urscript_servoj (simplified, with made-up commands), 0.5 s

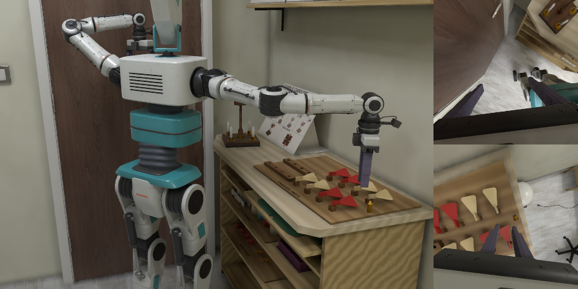R joints 100 114 -96 55 -95 91 5, 83 -795 954, 0 2 -100, -90 -44 -1, 34. L joints 17 124 16 124 137 -96 37, 262 326 1198, 0 0 -100, 0 -100 0, 128. Torso joints 408. Base. Camera -1308 -1155 1492, 79 53 -29, 56 -83 -1
right: servoj([1.7487, 1.9910, -1.6708, 0.9634, -1.6561, 1.5927, 0.0863])
right: rq_move(186)
left: servoj([0.2924, 2.1690, 0.2854, 2.1719, 2.3916, -1.6766, 0.6455])
left: rq_move(0)
set_torso([0.408])
set_base([0.000, 0.000, 0.0000])

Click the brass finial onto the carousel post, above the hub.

right: servoj([1.8072, 1.8895, -1.8329, 0.6661, -1.5889, 1.4925, -0.1041])
left: servoj([0.2906, 2.1713, 0.2870, 2.1707, 2.3926, -1.6769, 0.6451])
set_base([0.000, 0.000, -0.0002])
